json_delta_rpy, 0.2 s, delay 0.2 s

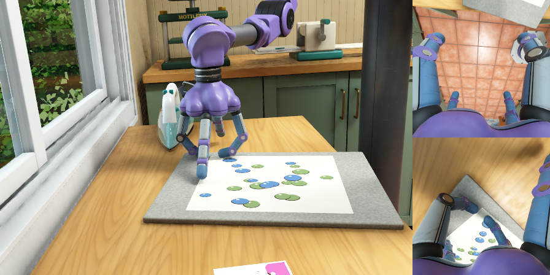R 708 -304 14, 0 0 -100, -31 95 0, 24, tips 0 -22 163, 145 0 158, 0 22 162, -145 0 158. L 731 219 245, 0 0 -100, -22 -97 0, 195, tips 0 110 179, 110 0 179, 0 -110 179, -110 0 179. Camera 1520 124 339, -84 -46 -29, -46 89 -6

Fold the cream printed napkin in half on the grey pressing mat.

{"right": {"position": {"x": 0.1, "y": 0.0, "z": -3.0}}}
